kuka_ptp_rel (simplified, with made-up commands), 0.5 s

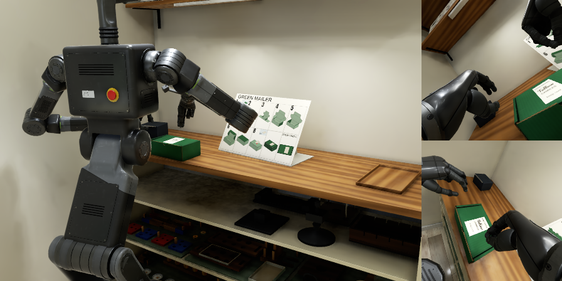R joints 39 39 -53 127 37 -75 46, 387 -65 984, -3 18 -98, 91 42 5, 0, tips 15 43 124, 23 49 125, 6 47 123, -10 43 56, -22 42 51. L joints 7 47 -52 124 -56 -43 88, 420 126 970, 75 -19 -63, -60 21 -78, 23, tips 15 -27 124, 24 -66 126, 6 -66 125, -10 -40 66, -21 -40 59. Torso joints 389. Base. Camera -1230 -869 1367, 90 37 -25, 37 -93 -3

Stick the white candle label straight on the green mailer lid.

R: PTP_REL {A1 -7.79, A2 20.60, A3 9.52, A4 7.15, A5 1.07, A6 14.22, A7 2.01}
R: GRIP(66.3)
R: SET_thumb({thumb_x -2.3, thumb_y -54.0, thumb_z 8.1})
R: SET_index({index_x 2.7, index_y 46.9, index_z 3.9})
R: SET_middle({middle_x 0.9, middle_y 43.2, middle_z 4.7})
R: SET_ring({ring_x 0.1, ring_y -3.2, ring_z 9.0})
R: SET_little({little_x 1.2, little_y -2.9, little_z 8.1})
L: PTP_REL {A1 -1.28, A2 -0.94, A3 4.31, A4 -3.62, A5 -12.29, A6 0.40, A7 8.84}
L: GRIP(52.5)
L: SET_thumb({thumb_x 0.1, thumb_y 13.8, thumb_z -0.6})
L: SET_index({index_x 0.0, index_y -12.7, index_z 0.0})
L: SET_middle({middle_x 0.0, middle_y -12.7, middle_z -0.3})
